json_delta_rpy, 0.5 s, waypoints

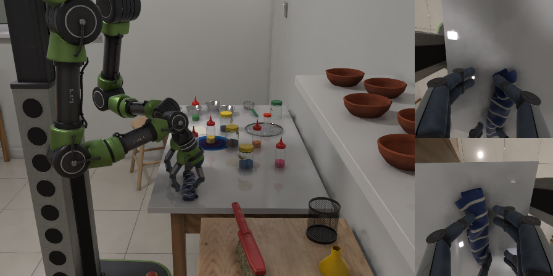R 331 -52 28, -19 -2 -98, -98 -8 19, 31, tips 0 -25 145, 12 23 147, -12 23 147. L 293 81 23, -16 -1 -99, 98 8 -16, 31, tips 0 25 146, 12 -23 147, -12 -24 147. Base. Camera 507 -1347 728, -7 93 -37, 100 7 -1

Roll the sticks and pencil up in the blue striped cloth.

{"right": {"position": {"x": 0.0, "y": 0.9, "z": -0.5}, "thumb": {"thumb_x": 0.0, "thumb_y": 0.3, "thumb_z": 0.1}, "index": {"index_x": 0.0, "index_y": -0.3, "index_z": -0.1}, "middle": {"middle_x": 0.0, "middle_y": 0.1, "middle_z": -0.1}}, "left": {"position": {"x": -0.1, "y": 0.0, "z": -0.7}, "rotation": {"roll": 0.0, "pitch": 0.1, "yaw": 0.0}, "grip": 0.26, "thumb": {"thumb_x": 0.0, "thumb_y": 0.5, "thumb_z": -0.4}, "index": {"index_x": 0.0, "index_y": 0.2, "index_z": 0.1}, "middle": {"middle_x": 0.0, "middle_y": -0.1, "middle_z": -0.1}}, "base": {"forward": 0.0, "left": -0.1, "turn_left": 0.0}}
